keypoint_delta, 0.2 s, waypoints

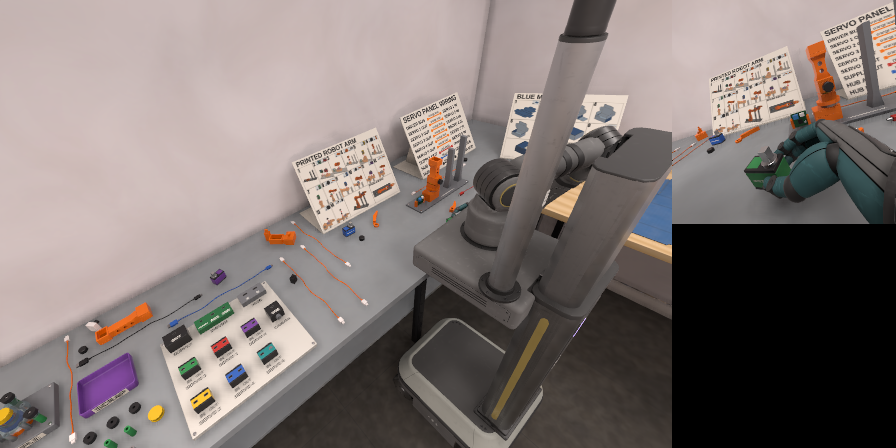R 360 737 891, -87 39 -28, -34 -8 94, 19, tips 13 22 105, 20 54 105, 5 54 105. Base. Camera 785, -7 62 78, 99 11 0

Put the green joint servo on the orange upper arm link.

R496463526510520506515516475t502521493i498489496m500491496 B500500500
